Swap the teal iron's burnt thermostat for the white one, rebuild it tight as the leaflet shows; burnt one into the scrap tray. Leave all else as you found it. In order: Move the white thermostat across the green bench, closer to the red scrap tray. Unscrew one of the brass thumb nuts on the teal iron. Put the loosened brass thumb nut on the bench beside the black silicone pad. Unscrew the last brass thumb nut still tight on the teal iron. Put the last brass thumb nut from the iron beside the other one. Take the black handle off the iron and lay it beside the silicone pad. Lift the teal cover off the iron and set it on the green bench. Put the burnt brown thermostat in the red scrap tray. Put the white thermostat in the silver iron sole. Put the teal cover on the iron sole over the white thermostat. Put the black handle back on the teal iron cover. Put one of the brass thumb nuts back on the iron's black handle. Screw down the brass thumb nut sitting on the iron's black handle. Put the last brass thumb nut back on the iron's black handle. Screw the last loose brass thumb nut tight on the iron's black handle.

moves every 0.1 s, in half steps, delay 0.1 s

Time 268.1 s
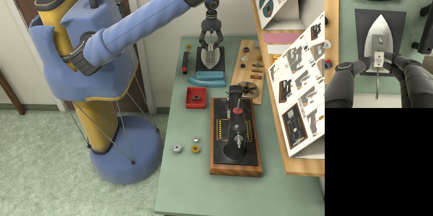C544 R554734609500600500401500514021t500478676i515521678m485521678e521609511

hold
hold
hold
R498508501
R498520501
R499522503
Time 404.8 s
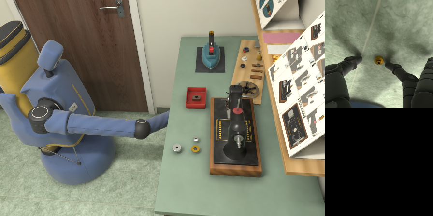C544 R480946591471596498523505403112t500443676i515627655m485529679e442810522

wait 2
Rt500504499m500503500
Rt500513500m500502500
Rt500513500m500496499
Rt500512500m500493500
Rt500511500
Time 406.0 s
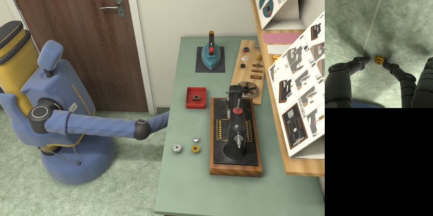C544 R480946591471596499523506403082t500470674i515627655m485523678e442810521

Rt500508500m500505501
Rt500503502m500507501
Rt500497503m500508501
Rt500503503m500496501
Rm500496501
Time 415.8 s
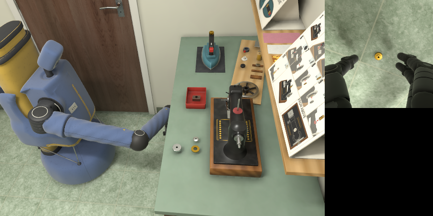C544 R480937591501600496524496403100t500434677i515556678m485557678e440810502

Rt500509499i500488493m500488495
Rt500509500i500488488m500488489
Rt500509500i500487484m500487483
Rt500510498i500489489m500489487
Rt500511491i500497494m500496493
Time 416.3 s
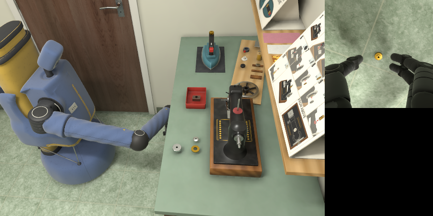C544 R480937591501600496524496403065t500448677i515535663m485535664e440810502

Rt500512486i500498498m500497498
Rt500512485i500498500m500497500
Rt500511491i500499500m500499500
Rt500502502i500498499m500498499
Rt500495504i500499500m500499500
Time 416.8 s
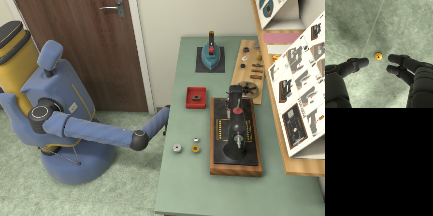C544 R480937591501600496524496403041t500467660i515531660m485531660e440810502

Rt500500498i500499500
Rt500503495
Rt500505496
Rt500503499
hold
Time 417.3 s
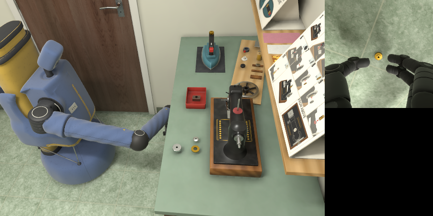C544 R480937591501600496524496403039t500468659i515530660m485530660e440810502

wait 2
R500506500500504500500
R500514500501508502500
R500526500503512501500
R502532499502514499500
R501534497502514499500
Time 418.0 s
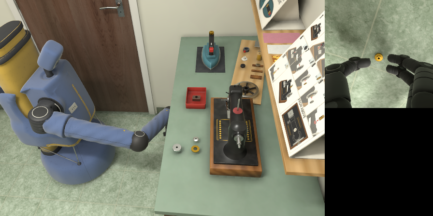C544 R481941590500600498517498401039t500469659i515530660m485530660e439814502

R501530497502510499500
R501524497502508499500
R500518500502506499500
R499512498
R499510498
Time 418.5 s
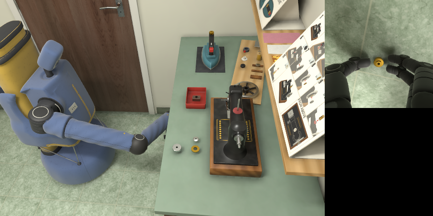C544 R481948590500600499509499400039t500469659i515530660m485530660e438819502

R500508500
R500506500
R500502500
R500500500
hold
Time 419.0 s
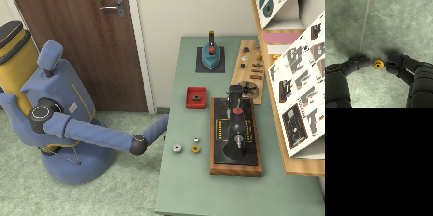C544 R481950590500600499509499400039t500469659i515530660m485530660e438820502

hold
hold
R503498501
hold
R503500501
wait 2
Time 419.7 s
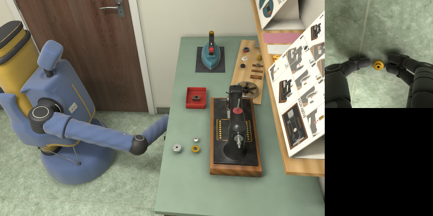C544 R481951590500600499509499400038t500469659i515530660m485530660e438820502

Rt500504500i500496500m500496500
Rt500512500i500488500m500488500
Ri500488500m500488500
Rt500509500i500495500m500495500
Rt500495500i500499500
Rt500497498i500500499m500497498
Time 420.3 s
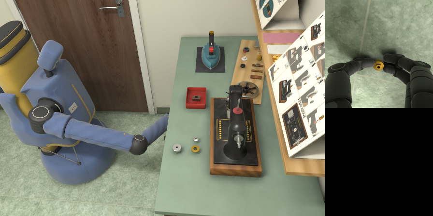C544 R481950590500600499509499400020t500478660i515519660m485522661e438820502

Rt500498498i500499499m500496498
hold
R498492501t500503499i500497499m500496499
R498486501i500497500
R500480500
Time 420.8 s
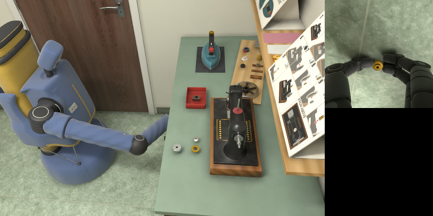C544 R481950590500600499509499400021t500475658i515518659m485519660e438820502

R502480499m500496499
R502486499t500503500i500499500
hold
Ri500499500
hold
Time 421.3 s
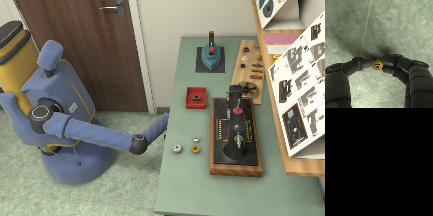C544 R481947590500600499509499400019t500476659i515516659m485519660e438818501

hold
R500498500500500493500
R500496500500500486500
R498496501498500475500t500504499i500499500m500495499
R498496501496500467500
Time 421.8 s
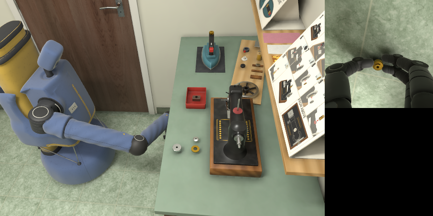C544 R482947590507600499509499400019t500476659i515515659m485519660e438818498

R498496501497500462500
R497494499497500462500
R496496500497500462500
R497496499498500463500
R497496499497500462500
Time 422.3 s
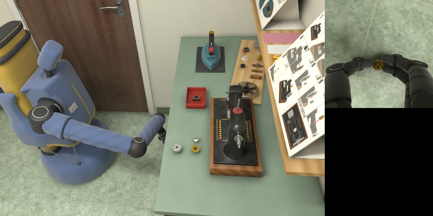C544 R482946590540592497507493401018t500477659i515514659m485520661e437818495

R497496499497500462500
R496496500497500462500
R497496499497500462500
R497498502497500462500
R498498501497500462500
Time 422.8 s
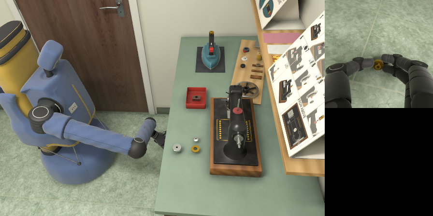C544 R482945590568573495504489401018t500477659i515514659m485520661e436821498

R497498502497500462500
R496496500497500462500m500494497
R496496500497500462500
R497498499497500462500
R497498502496500464500
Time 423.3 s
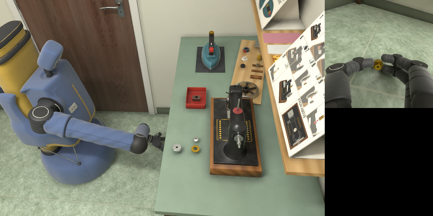C544 R482944590589546493500486401018t500477659i515514659m485519661e438824511

R497498502496500472500
R498498501499500479500
R500498500499500487500
R498498501499500491500
hold
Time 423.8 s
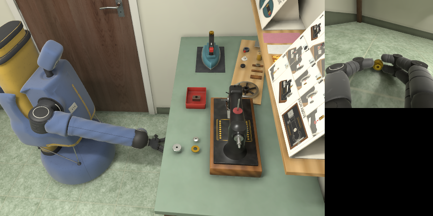C544 R481943590596527493497485401018t500477659i515514659m485519661e437828519

hold
hold
R500500500
R500502500
R500504500
R499504498
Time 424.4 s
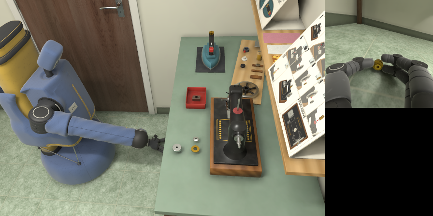C544 R481944590596526493497485401018t500477659i515514659m485519661e437828520

R500504500
R500504500
R500502500
R500502500
hold
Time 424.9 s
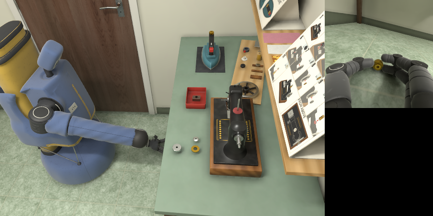C544 R481945590596525493497485401018t500477659i515514659m485519661e437829521

hold
hold
Rt500502499m500497499
Rt500500501m500499500
Rt500498500i500502500m500501500
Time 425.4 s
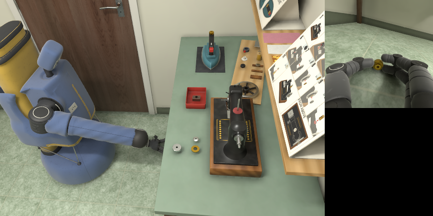C544 R481946590596526493497485401018t500477659i515514659m485520661e437829521

Rt500497500i500503500m500503500
Rt500496499i500505500m500504500
Rt500493500i500510500m500507499
Rt500497500i500509501
Ri500507501
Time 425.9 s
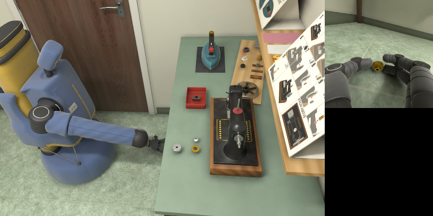C544 R482946590596526493497485401031t500470659i515522659m485525660e437829521

Rt500502500m500501500
hold
hold
hold
R498492501
R500488500
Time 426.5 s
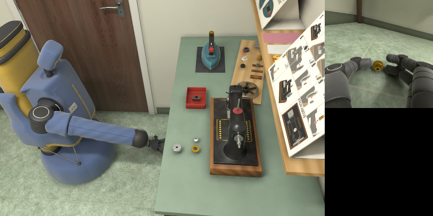C544 R481945590596526493497485401033t500472659i515526660m485527660e437829521

R500480500
R502476499499500503500
R502478499499500510500
R503482498500500519500
R504482500499498532500
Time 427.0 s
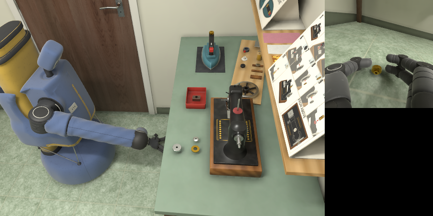C544 R482941590594533493498485401033t500472659i515526660m485527660e438825514

R506480498499496543500
R504482500499496550500e497474417
R504484502499496550500e491488423
R503488501501494549500
R504486500501494549500
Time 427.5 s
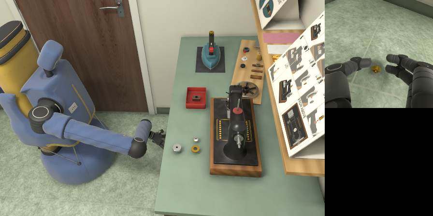C544 R482938590572569496508485401033t500472659i515527660m485527660e436820495

R506488498499496550500
R504490500498496553500e502482489
R504490502498496553500
R504488500500496552500
R504490500499496550500
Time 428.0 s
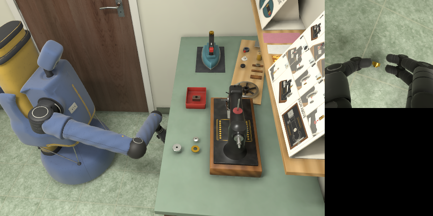C544 R482937590534594497518491402033t500472659i515527660m485527660e437814493

R503494501499496550500
R502498503498498546500e515484550
R503500501499498539500e519476559
R503502501499498529500
R503502501500500519500
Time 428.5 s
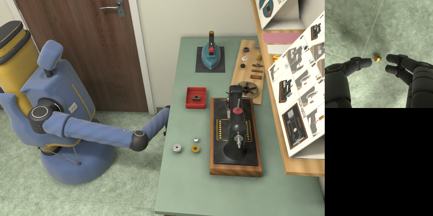C544 R482937590498600497523498403033t500472659i515527660m485527660e440809503

R500502500499500510500
hold
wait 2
Rt500499500
Rt500493507i500508507m500507507
Rt500473517i500527517m500527517
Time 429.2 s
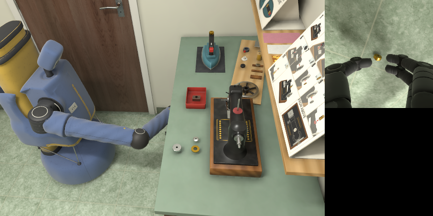C544 R482937590493600497523499403034t500471659i515527660m485528661e441810505

Rt500454518i500549518m500548518
Rt500452510i500553509m500552509
Rt500468502
Rt500480497i500517498m500517498
Rt500491498i500505499
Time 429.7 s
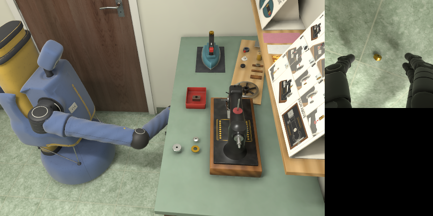C544 R482937590493600497523499403150t500415679i515588679m485587679e441810505

hold
Rt500504500i500495500m500496500
Rt500512500i500488500m500488500
Rt500511500i500488500m500489500
Rt500510499i500489499m500490499
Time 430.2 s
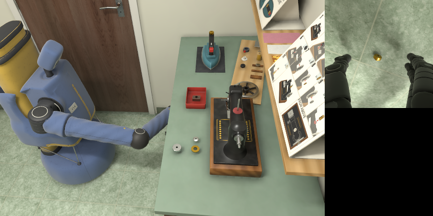C544 R482937590493600497523499403142t500417677i515581679m485582679e441810505

Rt500507499i500489499m500490499
Rt500506500i500488500m500489500
Rt500506500i500487500m500488500
Rt500506500i500487500m500488500
Rt500507500i500488500m500488500
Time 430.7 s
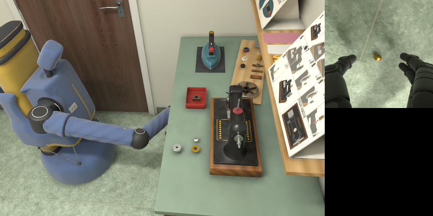C544 R482937590493600497523499403113t500429677i515563678m485565678e441810505

Rt500508500i500487500m500488500
Rt500509500i500488500m500488500
Rt500509500i500488500m500488500
Rt500510500i500488500m500488500
Rt500510500i500488500m500488500
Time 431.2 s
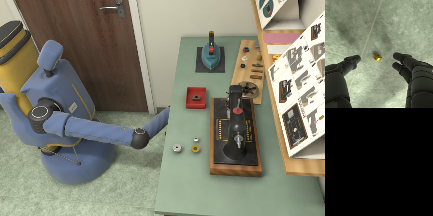C544 R482937590493600497523499403082t500441677i515544678m485547678e441810505

Rt500510500i500488500m500488500
Rt500511500i500490500m500488500
Rt500512500i500495500m500495500
Rt500512500i500497500m500495500
Rt500512500m500497500
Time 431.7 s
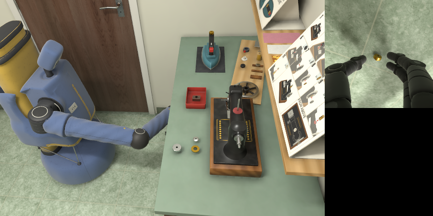C544 R482937590493600497523499403050t500458677i515530678m485532678e441810505

Rt500502500i500498500
Rt500506498i500494499m500493499
Rt500502499i500499500m500499500
Rt500508498i500497499m500496499
Rt500502501i500503501m500502501
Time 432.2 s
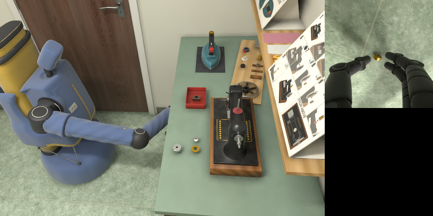C544 R482937590493600497523499403036t500468676i515526677m485526678e441810505

Rt500502500i500499500m500499500
Rt500499501i500502500m500503500
Ri500502500m500502500
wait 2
R499506503499500498500
R499514503500500496500
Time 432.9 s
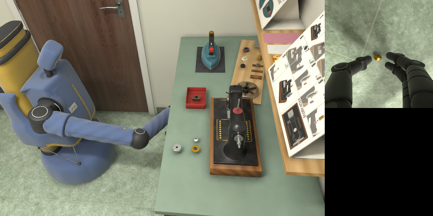C544 R482938590494600497523498403036t500470676i515528678m485528678e441810505

R498518504
R500518504
R500518504
R498518501
R499514498
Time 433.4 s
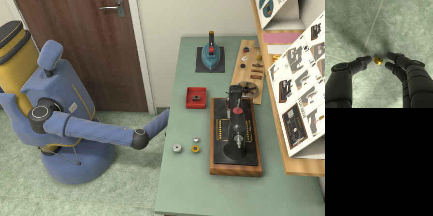C544 R482943591495600497523498403036t500470676i515529678m485528678e440813506

R500510500
R500506500
R500504500
R500502500
hold
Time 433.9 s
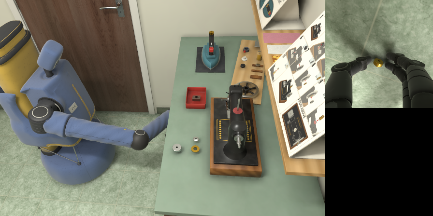C544 R482945591495600497523498403036t500470676i515529678m485528678e440815507

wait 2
Rt500508500i500492500m500492500
Rt500501500i500499500m500499500
Rt500506498i500496499m500495499
Rt500512496i500491497m500491497
Rt500516495i500488497m500487496
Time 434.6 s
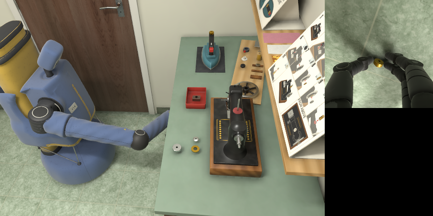C544 R482945591495600497523498403027t500475675i515524677m485524678e440815507

hold
Ri500494499m500487497
Rt500509497i500496499m500486496
Rt500509497m500484495
Ri500498500
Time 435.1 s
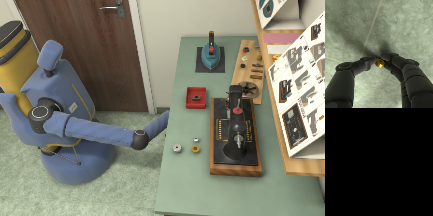C544 R482946591495600497523498403014t500482674i515512674m485523678e440815507

R500496500t500509497
R500494500
R500492500
R500490500
R500490500
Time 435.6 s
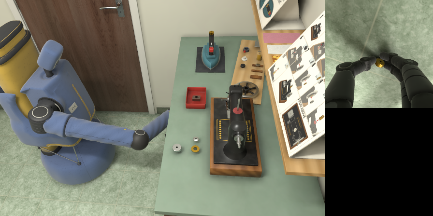C544 R482944591495600497523498403013t500482674i515511674m485523678e440814506

R500490500t500510497i500499500m500483495
R500492500
hold
Rt500511497i500499500m500481494
hold
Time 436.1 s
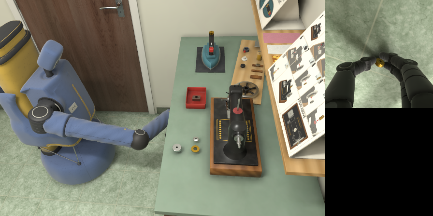C544 R482943591495600497523498403012t500482675i515510674m485523679e440813506

hold
R498498501498500494500t500510496m500483494
R496498500499500487500t500508497i500501501m500485495
R496496500498500478500t500507497i500503501m500486495
R496496500497500469500t500505498i500503501m500487496
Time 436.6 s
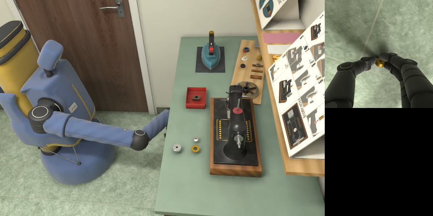C544 R482943591504600496523495403013t500481676i515510675m485523679e440813504

R493496500497500466500i500503501m500488496
R493496500497500466500m500486495
R496496500497500466500t500507497i500501500
R494498502496500464500t500508497i500499499m500485495
R494498502496500464500t500510497i500498499m500485495
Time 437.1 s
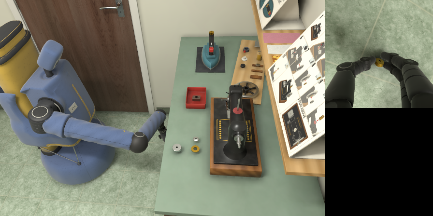C544 R481943591535593493520486403015t500480676i515513675m485522679e439812500

R491500501496500464500t500512496i500497499m500483494
R493500500497500466500i500497499
R493500500497500466500
R493500500497500466500t500510496m500485495
R492502503496500464500t500509497i500501501m500486496
